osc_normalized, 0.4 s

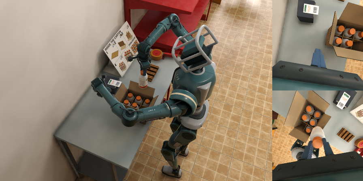R 354 48 1245, 0 -1 -100, 70 -72 1, 32. L 551 229 1117, -1 -34 -94, -100 4 -1, 0. Base. Camera -48 1089 2432, 25 -58 -78, -92 -39 -1

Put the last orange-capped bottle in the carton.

[-0.177, 0.423, -0.131, 0.007, -0.002, -0.023, 0.81, 0.000, 0.000, 0.000, 0.000, 0.000, 0.000, 1.00, 0.000, 0.000, 0.000]
